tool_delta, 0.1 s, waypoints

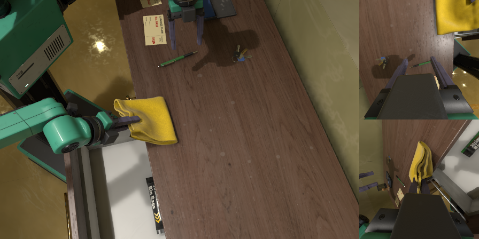R -118 840 395, 56 68 47, -53 73 -43, 9. L 25 763 605, 4 98 -20, -97 0 -23, 62. Camera 1163, 1 90 43, 100 -1 0

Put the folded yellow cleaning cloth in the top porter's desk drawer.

R499461442460492488491 L501500501
